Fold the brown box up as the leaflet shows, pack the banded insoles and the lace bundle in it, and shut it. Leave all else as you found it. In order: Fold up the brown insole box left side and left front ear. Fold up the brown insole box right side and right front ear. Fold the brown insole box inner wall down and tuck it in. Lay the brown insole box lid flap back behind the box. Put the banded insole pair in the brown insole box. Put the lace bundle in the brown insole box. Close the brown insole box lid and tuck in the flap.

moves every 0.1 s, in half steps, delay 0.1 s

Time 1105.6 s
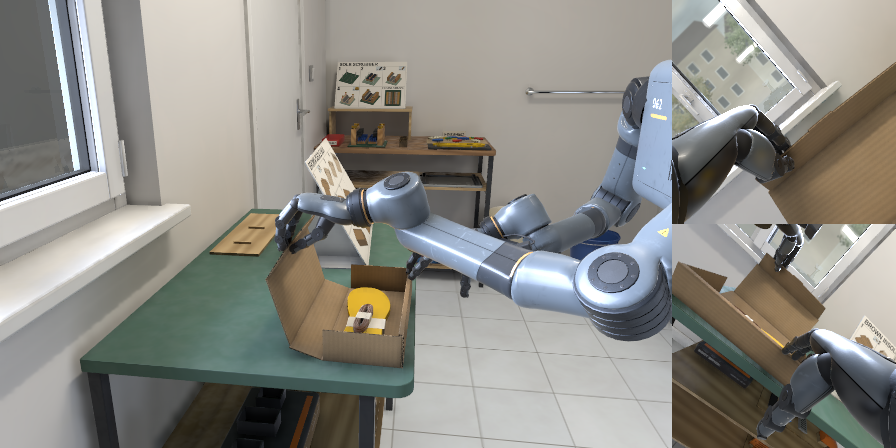C517 R551612501463593506408463510096t517487622i529603624m506607625r482607621e663583551 L477578473448584513579554472001t516465623i524446625m506447624r487449622e580567391

L505472496492500469500t500502499i500496499m500496500r500496500
L493478497493500466500t501509500i501486501m500489501r499490500
L487486499493502463500t500514500i501486500m500488500r499485500
L484488499493502463500t500518501i502483500m500485500r498483500
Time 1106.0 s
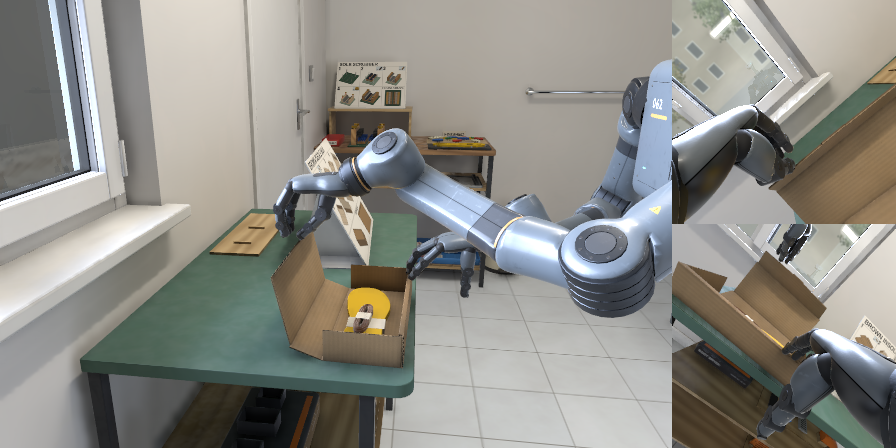C517 R551612501463593506408463510096t517487622i529603624m506607625r482607621e663583551 L478574471470595509590531469018t517471623i525436626m506439624r486441621e574558393

L484488502493502466500t500518500i502483499m500484500r498483500
L487492502493500470500t500519500i502481499m500482500r498481500
L488494501495500479500t500519500i502481500m500479501r498478500
L491498501497500490500t500513500m500483500r498483499
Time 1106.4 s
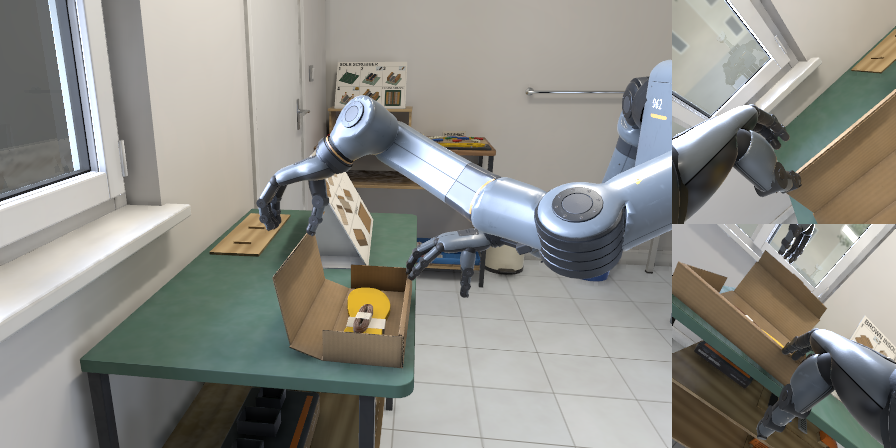C517 R551612501463593505408463509096t517487622i529604624m506607625r482607621e663583551 L478572471491599505594510467061t517493624i527414625m506418625r484417622e568550399

L493502500499500496500t500506500
hold
hold
hold
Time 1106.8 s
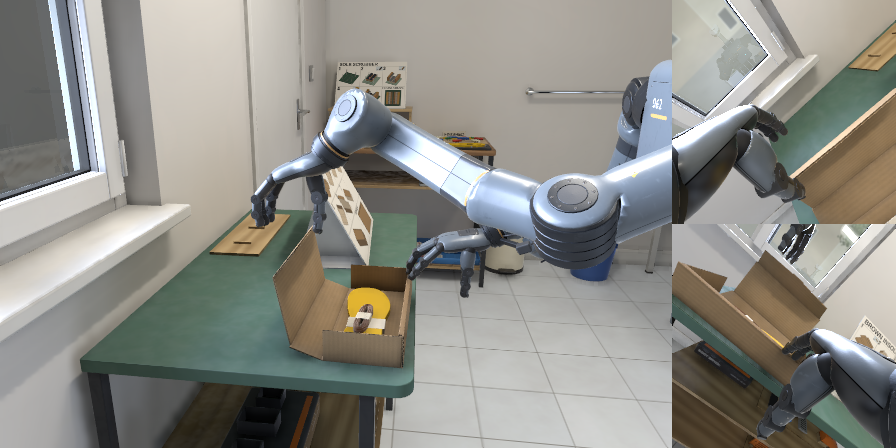C517 R551612501463593505408463510096t517487622i529604624m506607625r482607621e663583551 L478571471493600504594508467076t517500624i528408625m506407624r483407621e568549400

hold
L493506500
L493508500
hold
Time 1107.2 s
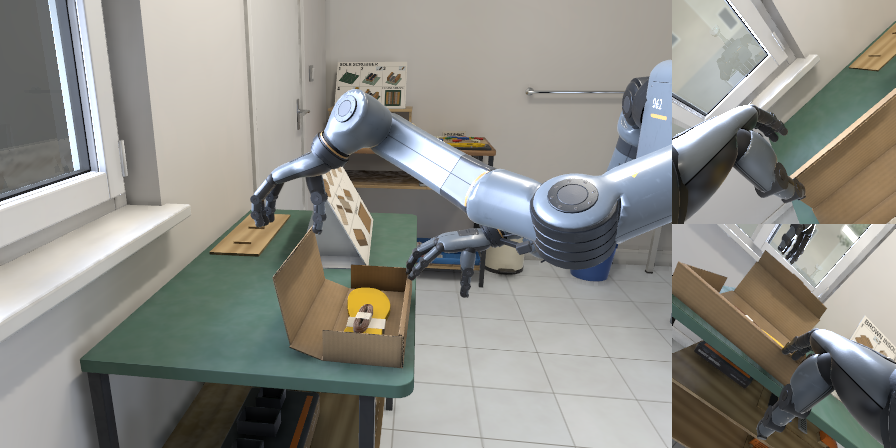C517 R551612501463593505408463510096t517487622i529604624m506607625r482607621e663583551 L477571471492600504594509467076t517500624i528408625m506407624r483407621e568549399

hold
hold
L496514501499500491500t500505500i501495500m500495500r500495500
L497524502497500482500
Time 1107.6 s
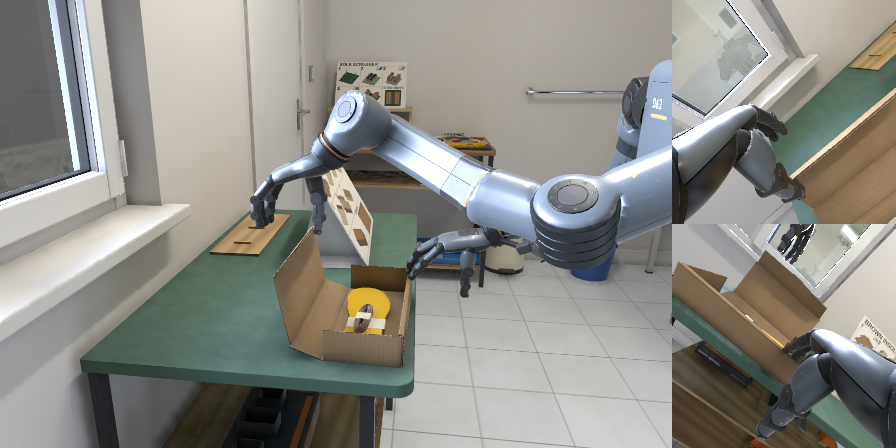C517 R551612501463593506408463510096t517487622i529604624m506607625r482607621e663583551 L478572471495600504594506467078t516500624i528407625m506406624r483406621e568548400

L500534503495500476500
L504544502494500472500
L503554500494500475500
Rm500487502 L503558500496500481500
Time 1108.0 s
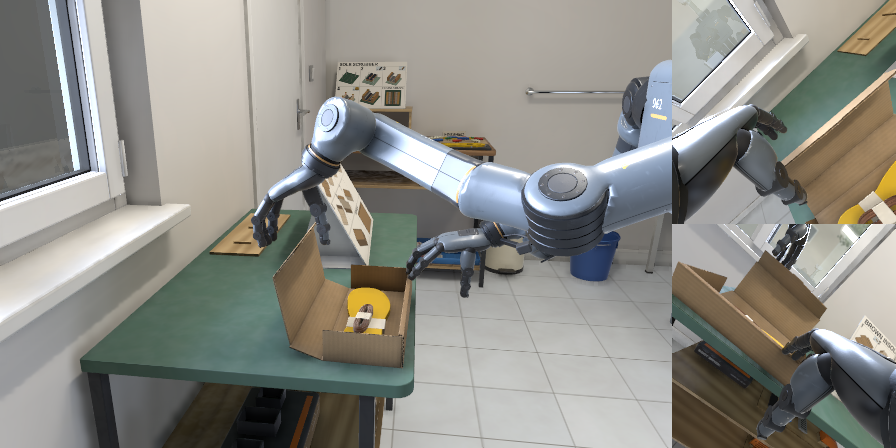C517 R551612501463593505408463510096t517487622i529604624m506607625r482607621e663583551 L480580471512599501594489467086t516505624i528403625m506402624r483403621e567546404

L504560499497500482500
L508556497498500484500
L518536494498500487500
L530516493497500490500e505510479
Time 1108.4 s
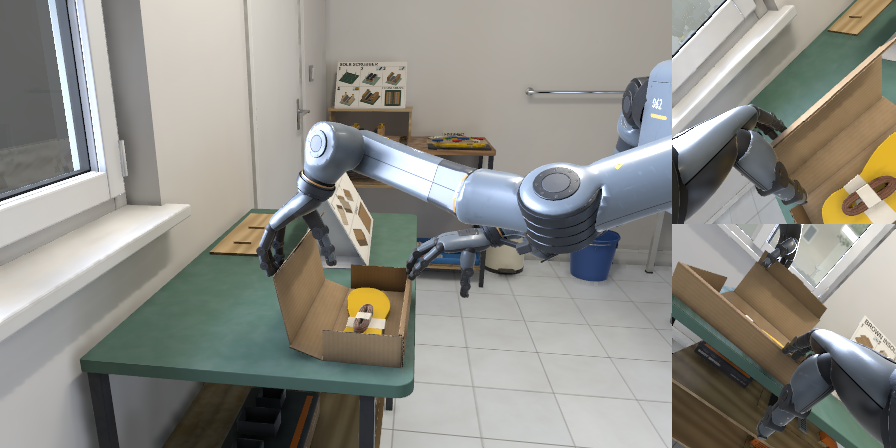C517 R551612501463593505408463510096t517487622i529603624m506607624r482607621e663583551 L485592470525597498591476467086t516505624i528403625m506402624r483402621e568548408

L537498490497500490500e505510469
L543492488496500488500
L546490492497500485500
L544490493498500484500
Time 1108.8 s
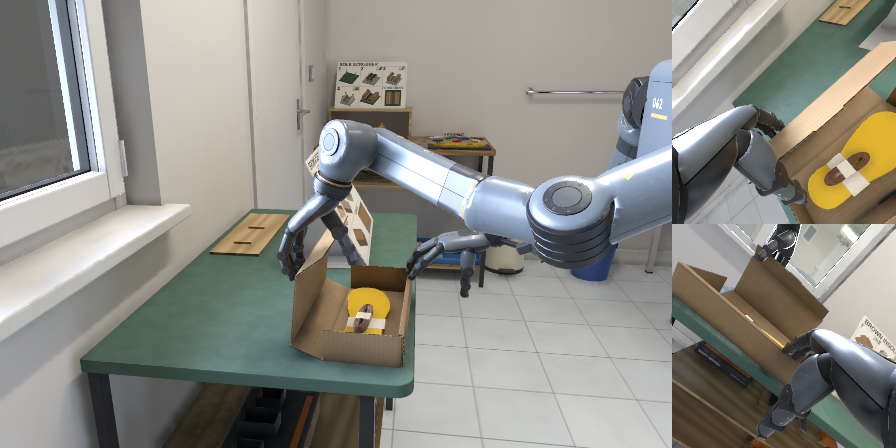C517 R551612501463593505408463510096t517487622i529604624m506607624r482607621e663583551 L495590467533594496589468468086t516505624i528402625m506402624r483402621e569551402

L543492494497500482500
L541498492496500481500
L541504492495500484500
L538508495498500487500t500497500i500502500m500503500r500504500
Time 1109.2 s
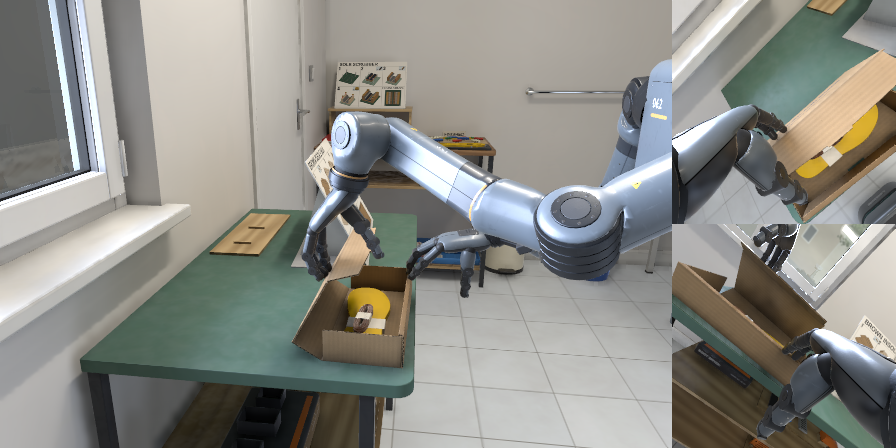C517 R551612501463593505408463510096t517487622i529604624m506607624r482607621e663583551 L507588465544590494585457469086t516505624i528402625m506402624r483402621e570553399

L519512499t500491500i500499500m500509500r501509500
L498512504t500488500i500499500m500512500r501513500
L491514504500502500500t500489500m500512500r501513500
L491514504501502504500t500489500m500512500r501511500
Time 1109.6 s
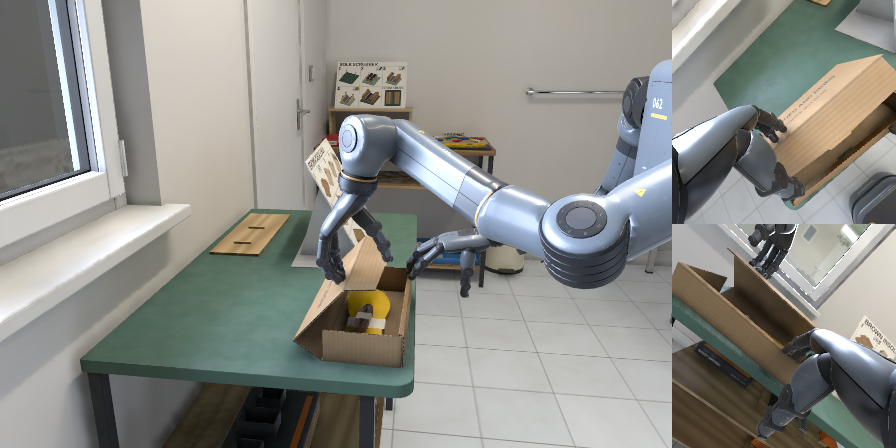C517 R551612501463593505408463510096t517487622i529603624m506607624r482607621e663583551 L510590465546589494584455469070t517494624i528401625m506413624r484415621e571555398

L494516505501500509500t500497500i500503500m500501500r500498500
L498514504501498512500t501487499i499511501m500502500r500496500
L500512503503500518500t502475496i499519501m500505499r500497500
L503512500504500522500t503466492i498522500m500511498r500501500
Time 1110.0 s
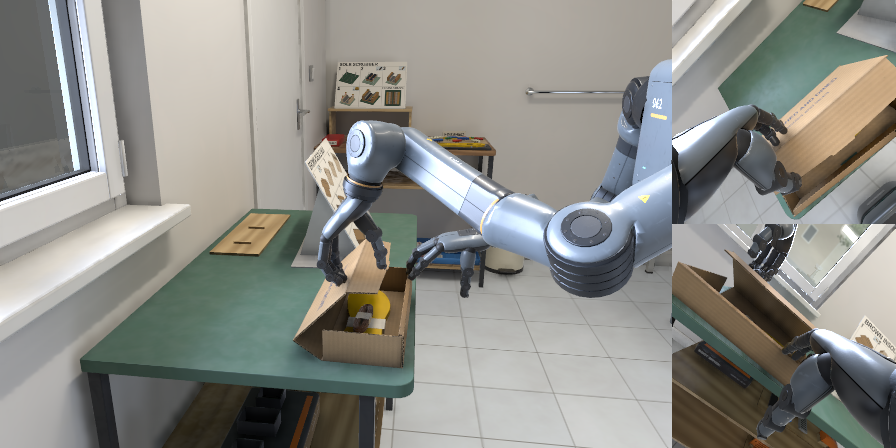C517 R551612501463593505408463510096t517487622i529604624m506607624r482607621e663583551 L509592466538592495587462469056t517484623i528408626m506417624r484415621e572557397

L508514501504500526500t502471492i499520498m500513498r501506500
L511518505507500530500t501484495i499516497m500510499r501506500
L511518502506500533500t498526506i500497499m500496502
L511518502506500533500i501491500
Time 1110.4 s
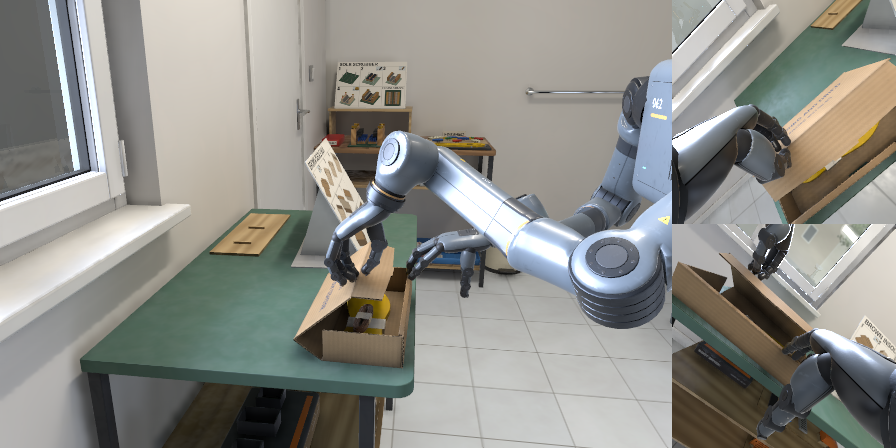C517 R551612501463593505408463510096t517487622i529604624m506607624r482607621e663583551 L510594466517599499593484468006t519453616i526431624m506430623r484420621e578563390

L510518500507500534500i501488501e535526460
L511522502507500534500i501493500
L510526500506500533500i500499500m500499500
L509528499505500531500i500502500
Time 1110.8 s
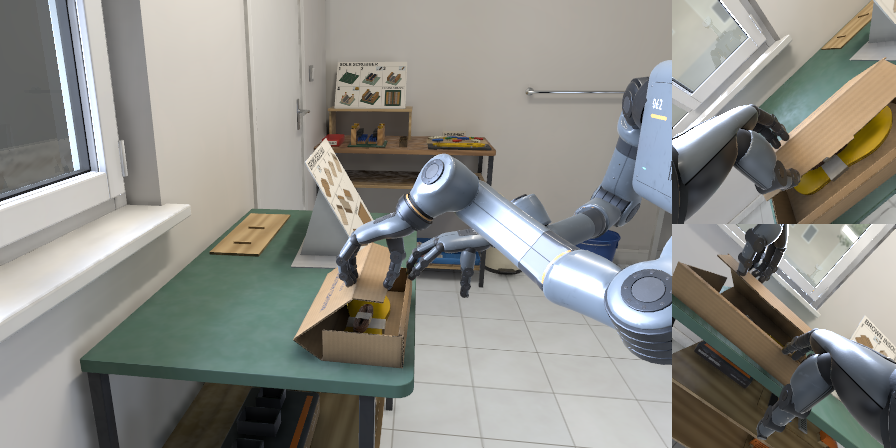C517 R551612501463593505408463510096t517487622i529604624m506607624r482607621e663583551 L512597466487599505594514467047t517484624i527419624m506422625r485421621e588571380

L504526499504500526500
L502522499504500519500
L497514500503500510500i500501500
L496508501i500501500
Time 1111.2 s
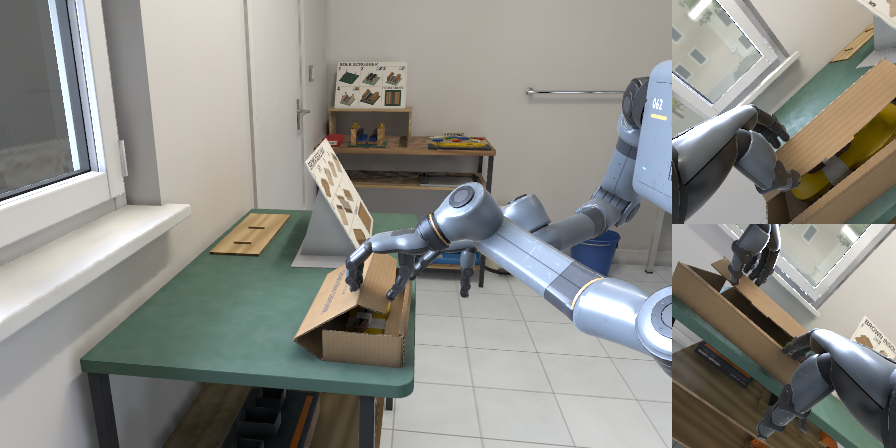C517 R551612501463593505408463510096t517487622i529604624m506607624r482607621e663583551 L513600466472596508590529468046t517484624i526421624m506422625r485421621e594575376

hold
hold
hold
hold
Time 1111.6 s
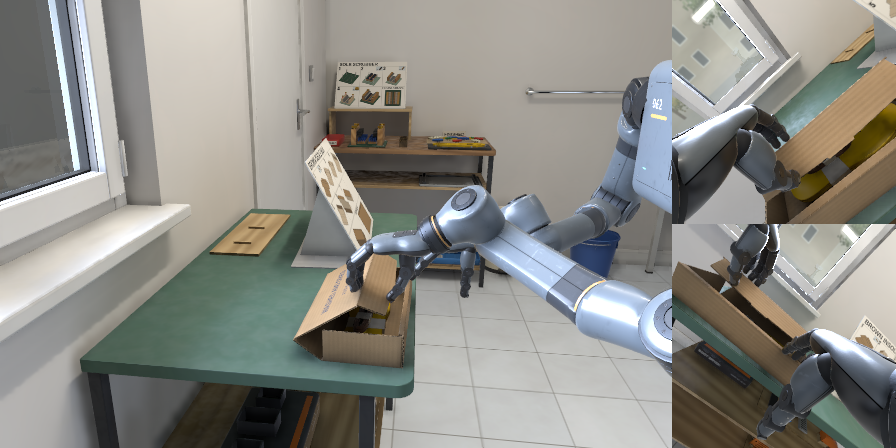C517 R551612501463593505408463510096t517487622i529604624m506607624r482607621e663583551 L513600466472596508590529468046t517484624i526422624m506422625r485421621e595575376

hold
hold
hold
L494504502
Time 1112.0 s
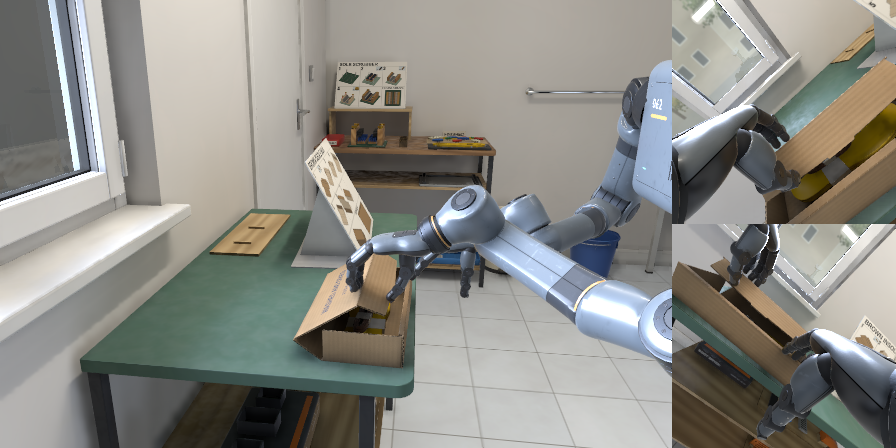C517 R551612501463593505408463510096t517487622i529604624m506607624r482607621e663583551 L513600466472596508590529468046t517484624i526422624m506422625r485421621e595575376

L492508503i500501501
L491514501
L491518501
L493522500i500501500
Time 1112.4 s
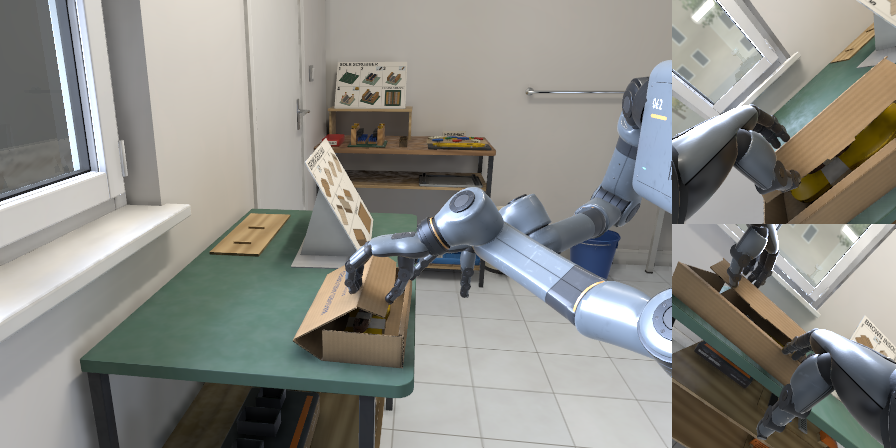C517 R551612501463593505408463509096t517487622i529604624m506607624r482607621e663583551 L513602466472596508590529468047t517485624i526422625m506422625r485421621e595575377

L496524501
L496524501
Rm500488502 L496518501i500501499
L496512501
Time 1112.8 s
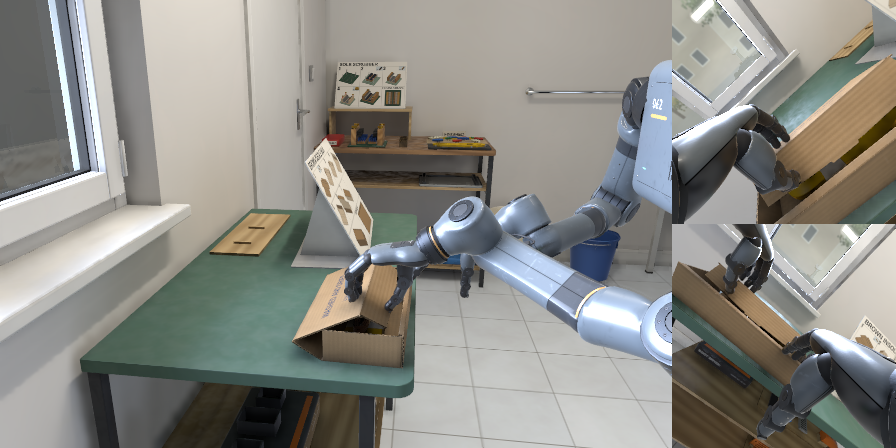C517 R551612501463593505408463509096t517487622i529604624m506607624r482607621e663583551 L513606466472596508590529468046t517485624i526423625m506422625r485421621e596576377

hold
hold
Li500499500
L496506501499500498500
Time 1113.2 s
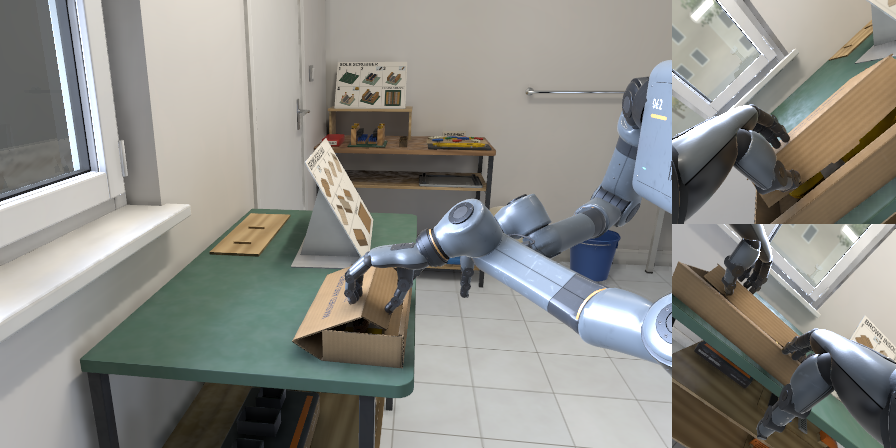C517 R551612501463593505408463510096t517487622i529604624m506607624r482607621e663583551 L513606466472596508590529468046t517485624i526423624m506422625r485421621e596576377

L494506499499500491500
L493508497497500482500
L489510495496500474500e472480506
L486510495494500467500
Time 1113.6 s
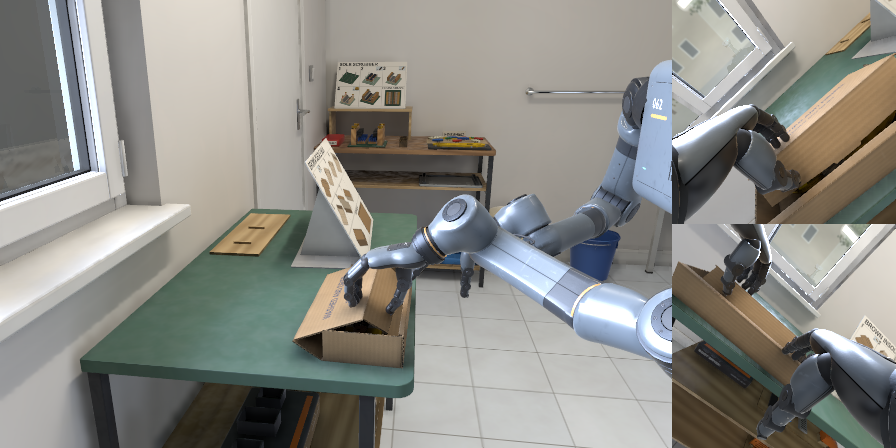C517 R551612501463593505408463510096t517487622i529604624m506607624r482607621e663583551 L513607466483598506593518468046t517485624i526422624m506422625r485421621e593574378

L483510497493500466500
Rm500487503 L480510502494500467500t500503500i500497501m500497500r500497500
L471508508494500472500t500509500i501492501m500490500r499492500
L465506513495500476500t500503500i500498500m500495500r500498500
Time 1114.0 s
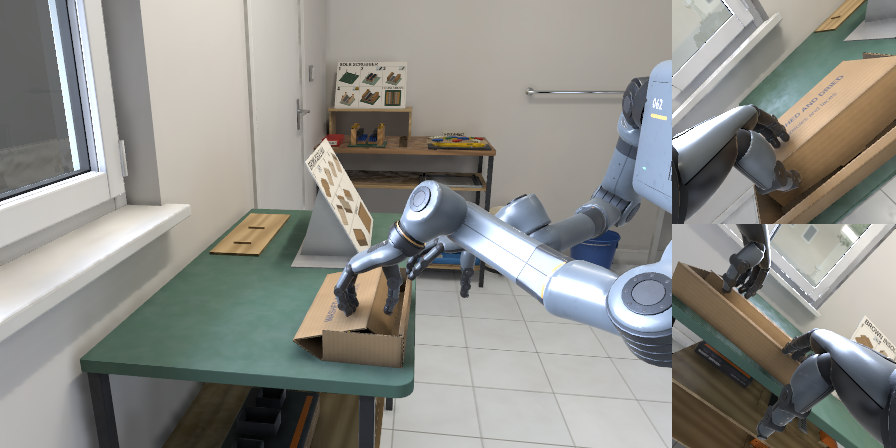C517 R551612501463593505408463510096t517487622i529604624m506607625r482607621e663583551 L511609465505600502594496467049t517486624i527420625m506421625r484420621e587570382

L460508517497500482500t500506500i501495500m500491500r500495500
L457510516497500490500t500509500i501490500m500491500r499492500
Rm500487502 L455512516498500494500t500514500i502483499m500487500r499486500
L455510516t500516500i502480499m500485500r499484500
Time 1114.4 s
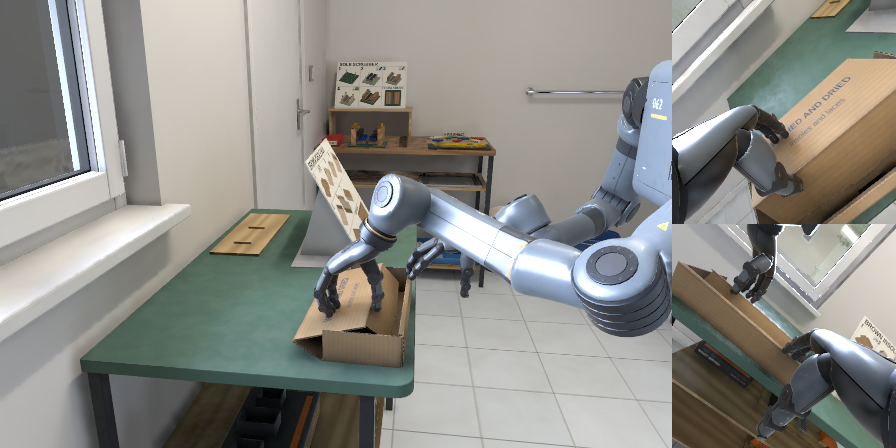C517 R551612501463593506408463510096t517487622i529604624m506607625r482607621e663583551 L503610468517599499593484467075t517499624i528408625m506407625r483409621e579565392

L451510518499500496500t501514498i501490500r499490500
L449512518499500491500t501509498i500498501r499492500
L451514518498500487500t501503499i500500501
L459518515497500482500t501497501
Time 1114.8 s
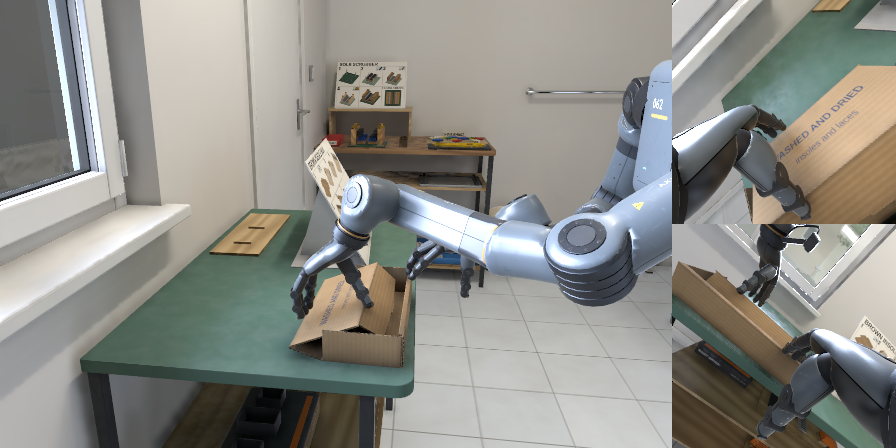C517 R551612501463593506408463510096t517487622i529604624m506607625r482607621e663583551 L494612472524597498592477467096t516520619i529398625m506396625r482397621e573559403

L471520511496500478500t502493503
L482520506495500476500t502490504
L497516502496498481500t502488504
L509510499497498490500t501491503
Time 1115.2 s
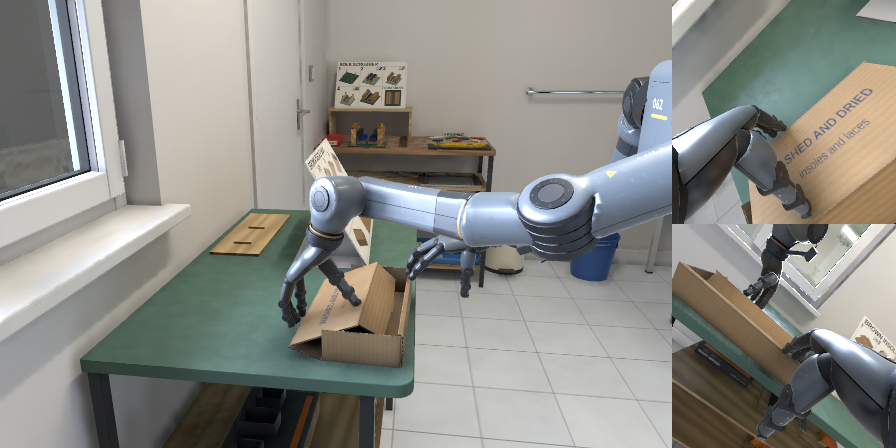C517 R551612501463593505408463509096t517487622i529603624m506607624r482607621e663583551 L493614473540592495586461468096t517513622i529397625m506396625r482396621e570551417

L516504495499500498500t500495502i500502501m500501500r500504500
L520502493501500504500t500495501i500506502m500503500r501506500
L524502495501500512500
L525502497502500516500t499498500r500501500
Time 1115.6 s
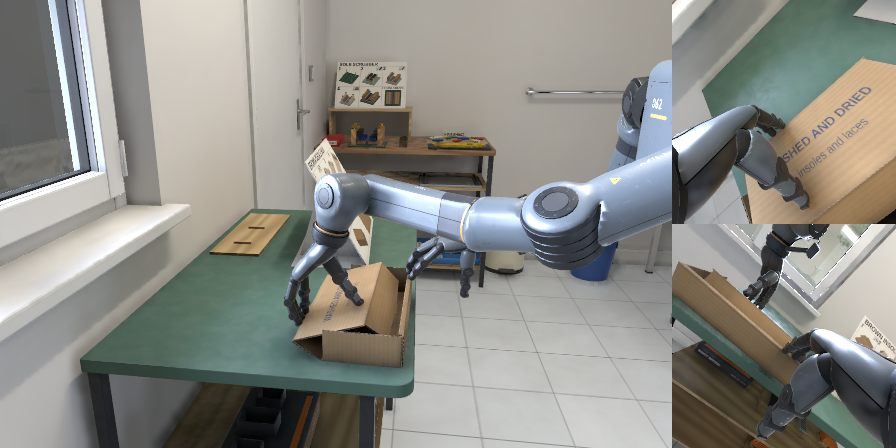C517 R551612501463593505408463509096t517487622i529603624m506607624r482607621e663583551 L496612472535594496589466468096t517507623i529394624m506395624r483400621e571556408

L526504496503502515500t500501500i499506502m500502501r500501500e518530447
L526506496502502513500t500502500i500505502e518524453
L525510497501500509500t500503499i500504501
L522510496502500506500t500503499
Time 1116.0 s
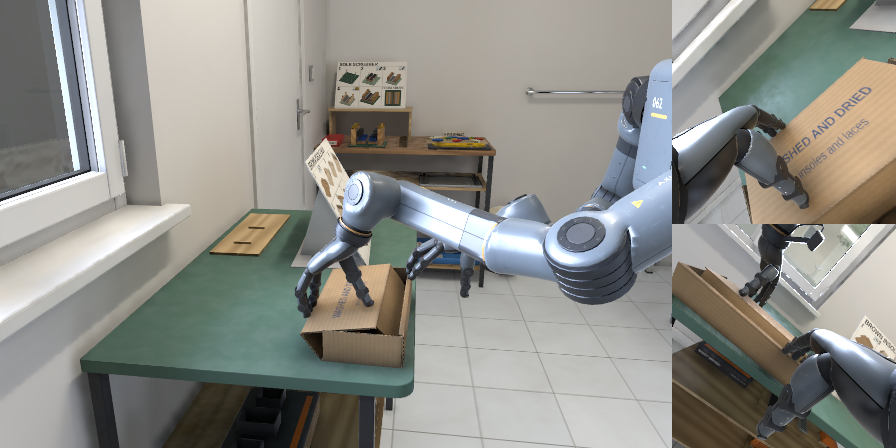C517 R551612501463593505408463509096t517487622i529604624m506607624r482607621e663583551 L499611471522597499592478468096t517508624i529394624m506395624r483400621e574560400

L522512496501502504500t500503499m500502500
L522514496498502501500
L520516498499500498500i500503501
L516516498499500498500t500501499
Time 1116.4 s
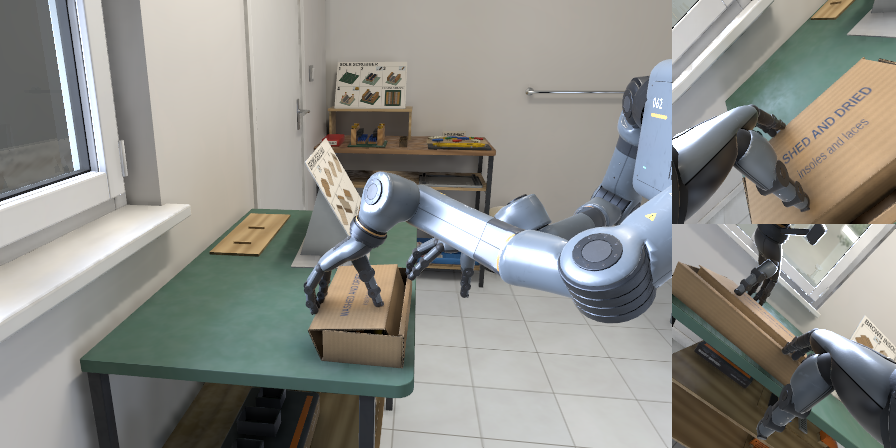C517 R551612501463593505408463509096t517487622i529604624m506607624r482607621e663583551 L503610471516599500593485468096t517511623i529395624m506395624r483400621e578564394

L516518498499502498500
L516518498t500501500
L513520498499500498500
L512522499499500498500
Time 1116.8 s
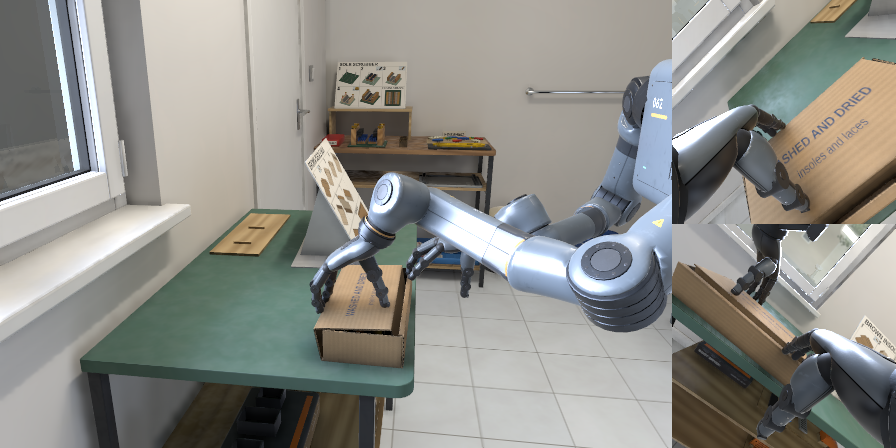C517 R551612501463593505408463510096t517487622i529604624m506607624r482607621e663583551 L505610470513599501594488468096t517512622i529395624m506395624r483400621e580566392

L509522499500502500500
L507524500500502500500t500499501
L506522498499500498500t500494502i499506502m500504501r500502500
L504520499499500498500
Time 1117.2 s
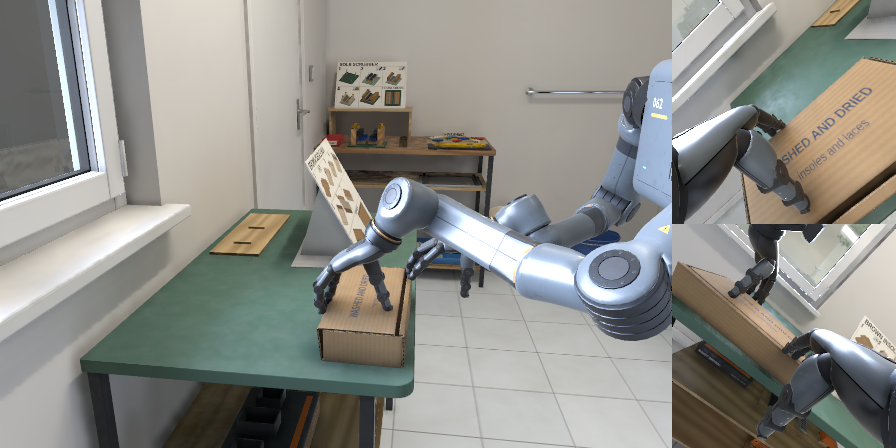C517 R551612501463593505408463510096t517487622i529604624m506607624r482607621e663583551 L506610470509600502594492467096t517511622i529394624m506395624r483400621e581567390

hold
Lr500502501
hold
hold
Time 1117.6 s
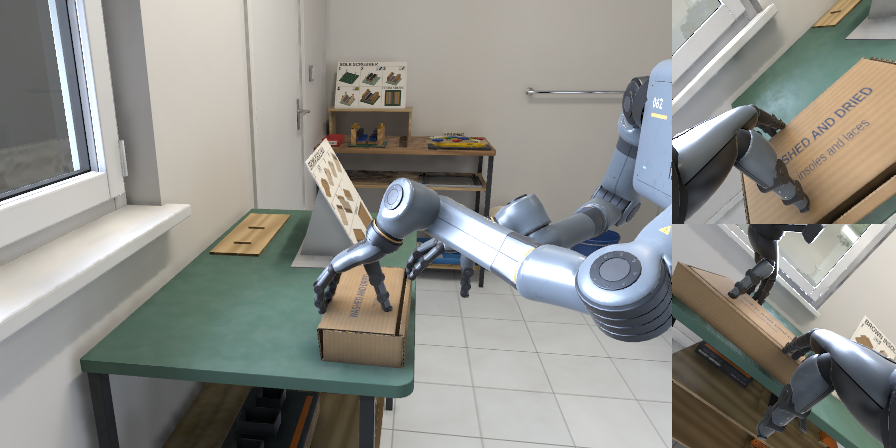C517 R551612501463593505408463509096t517487622i529604624m506607624r482607621e663583551 L506611470508600502594493467096t516511623i529395624m506395624r483400621e581567390

R502532503 L502512499498500494500r500501500
R505522504 L497506500497500492500
R505508504500498483500 L493500500496500488500t500497501
R508494501 L491490501498500487500r500501500
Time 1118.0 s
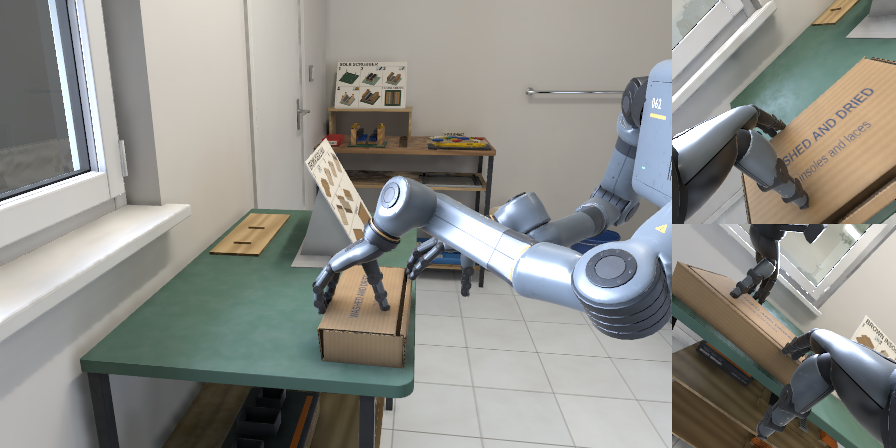C517 R551611501466594505407465509096t517487622i529601625m506605625r482607621e662583552 L505610470513599500594488468092t517507624i529398625m506398625r483401621e580566391

R513486488501498487500 L487484512499500488500t500498500i500503501r500501500
R519484469i499493501m500493501 L481486521497500490500t500495501i500504500m500503500r500502500
R519492437500500493500i500498500m500498500e473520470 L476488528497500490500t500494501i500505500m500504500
R494504512501500502500i501510498m500508499e502496506 L507502493501500502500t500498500i500500499r500502500
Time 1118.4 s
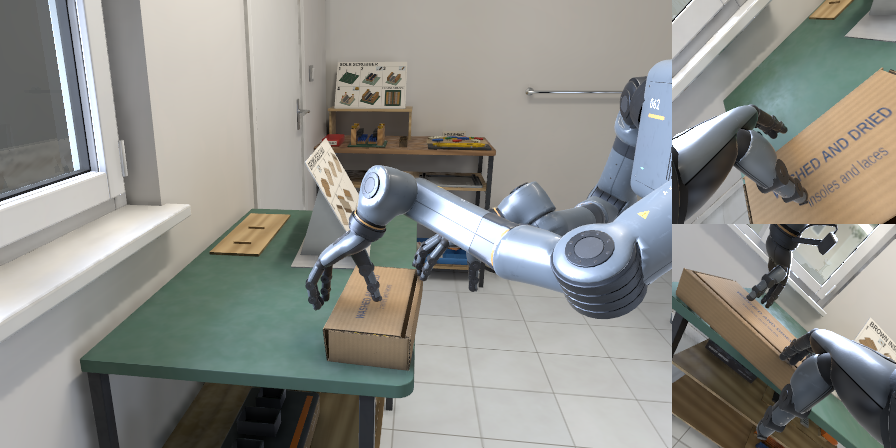C517 R554608497470595505405470508089t517487622i527590627m506595627r482607621e661584551 L502608474521598499593480468085t517504624i528404626m506400625r483403621e577563396

Ri501514497m500511498 L518508480i500498499m500499500
Ri501513497m500510498 L510506490501500504500t500488501i500503501m500504500
Ri501508498 Lt501473501i499513502m500508500
Lt501464498i499519501m500512499
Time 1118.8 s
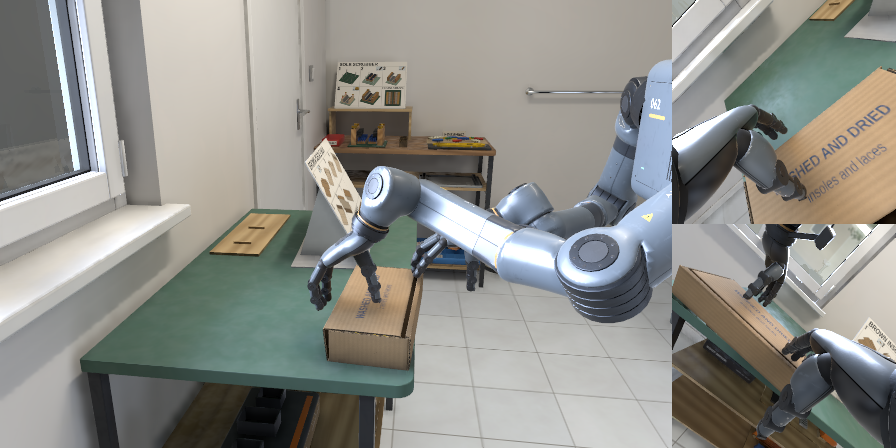C517 R553609500469595505405469508096t517487622i529605624m506606625r482607621e661583552 L504608472518598500593482468069t517492626i528408627m506405625r483404621e577564395

R501502492i500501500 L497500502t501476498i499514500m500508500
R508498470499500498500 L491496511499500496500t499523498i501489498m500495500
R512496449 L487494519498500494500i502483498
R515496442 L484494522497500492500i501485498
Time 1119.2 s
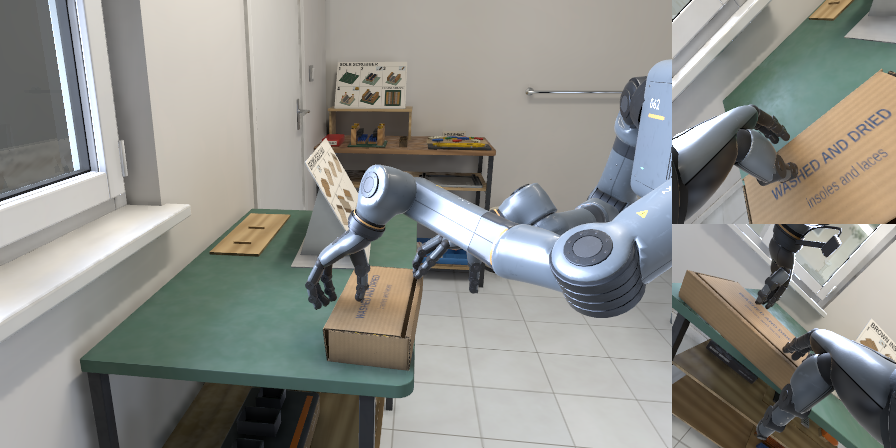C517 R554608495470595505405469508096t517487622i529606623m506607624r482607621e661584550 L502608474521598499593480468055t517482625i527414626m506409625r483404621e576563397

R514500441499500498500 L484496522499500491500
R509506434 L488502524500498493500
R502516432499500498500e473518460 L493510527498500494500
R495524442 L497518527497500492500
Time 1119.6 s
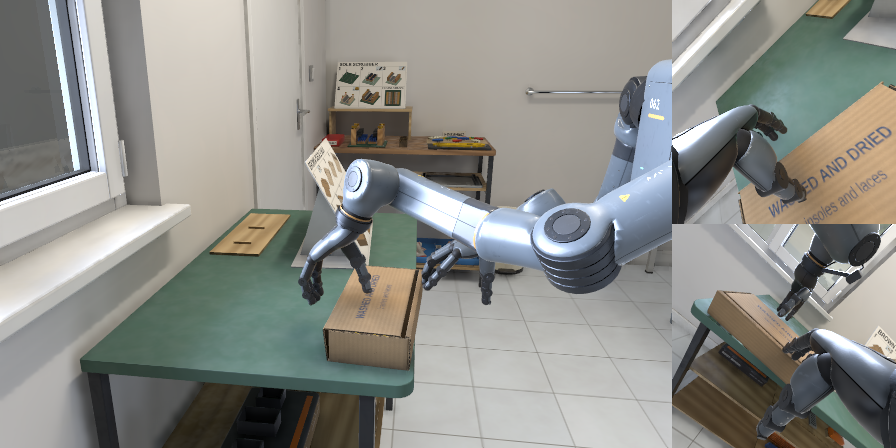C517 R557610480471596504405470508096t517487622i529606623m506607624r482607621e656590539 L500608480527596498591473469082t516502624i528404625m506404625r483404621e573558407

R489526454 L499520523500500493500
R485524459 L503516518499500496500
R481518467 L507508510
R478512484 L511502502499500498500
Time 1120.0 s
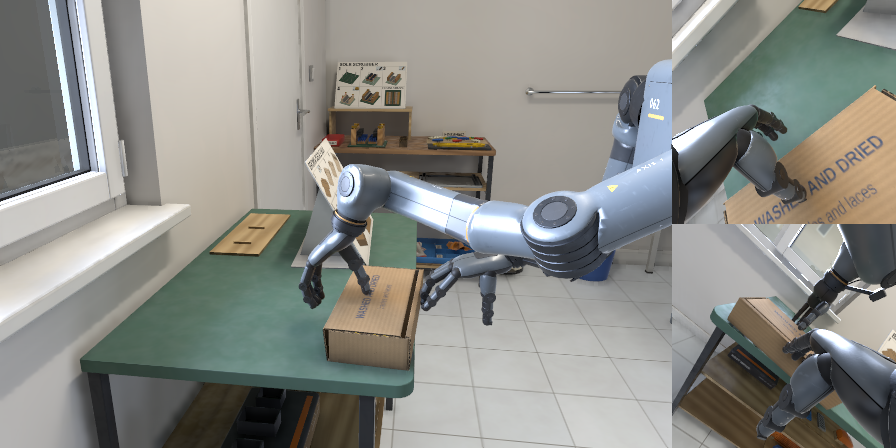C517 R553615471471596504405471508096t517487622i529606623m506607624r482607621e651592533 L500611484531595497590469469082t516502624i528404625m506404625r483404621e573557412

R476506498 L514502499
R478504504r500501500 L516502498
R484502505 L516502498
R488502504 L515500497
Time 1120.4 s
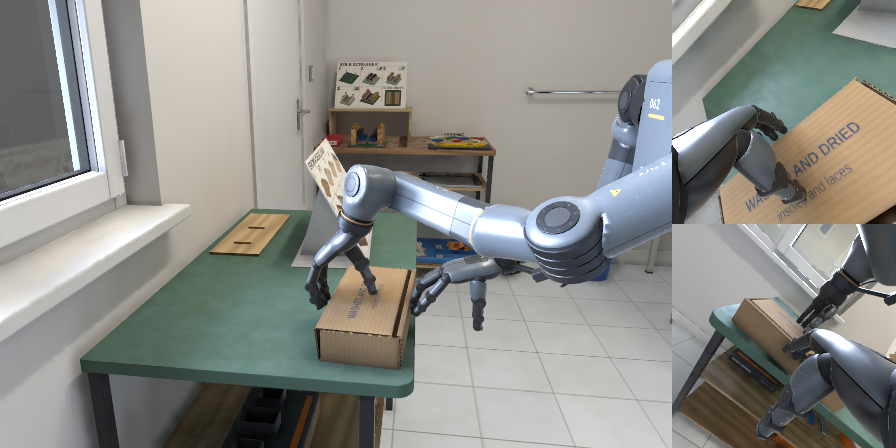C517 R549616471471596504405471508096t517487622i529606623m506607624r482607621e648592532 L504612483532595496590469469082t516502624i528404625m506404625r483404621e574559410

R490500503 L514500495501500502500
R491500501 L515502497
R491500501m500502500 L514502499i500504501m500502500
R490502503 L516504501500500500500i499506501m500504500
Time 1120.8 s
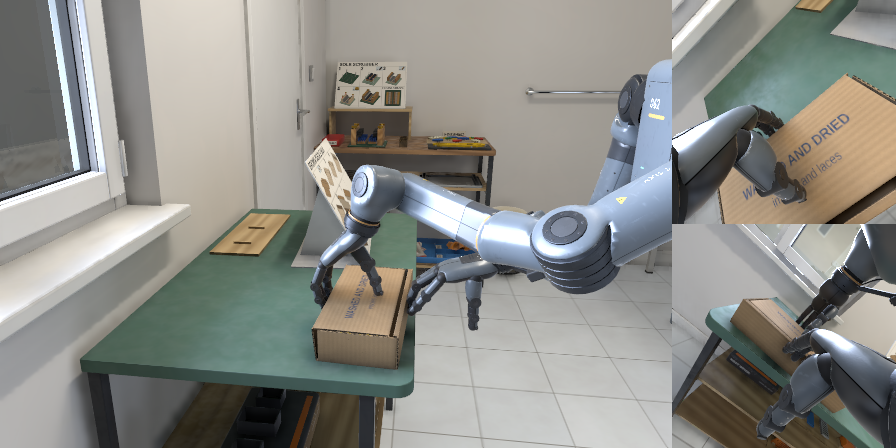C517 R547616471470595504405470508096t517487622i529606623m506603625r482604622e647592531 L506611483530595497590470469087t516502624i529398623m506399624r483402620e575561408

R490504503m500505499r500504499 L517504500i499509502m500506500
R488506504m500507499r499506498 L516504501i499511502m500508500r500505501
R488506504m500509498r499507498 L514506502i499513503m500510501
Rm500511498r499509497 Li498515503m500512501r501508502
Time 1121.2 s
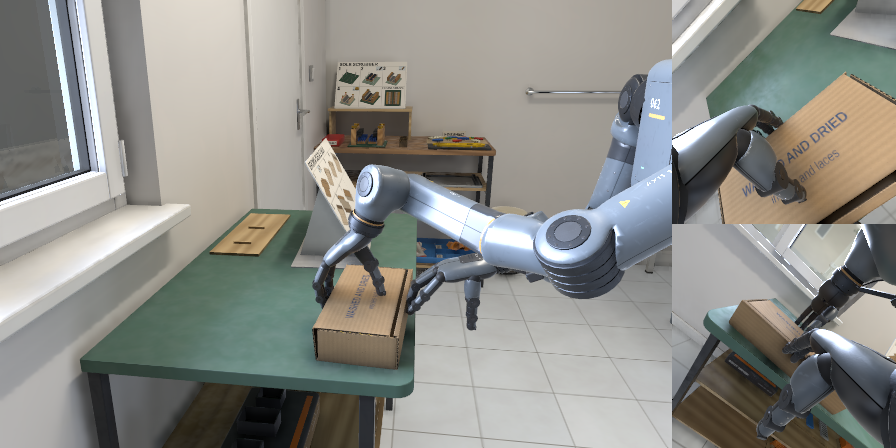C517 R547615471469595504405469509096t517487622i529605624m506601626r483602622e647592531 L507611482529596497591472469089t516502624i529396623m506397624r483399620e575562407

Rm500512498r499510497 Li498517503m500513501r501509502
Ri500502499m500513497r499511496 Li498518503m500515501r501509502
Rm500514497r499512496 Li498519502m500515500r501509501
Rm500515496r499513496 Li498519502m500515500r501509501
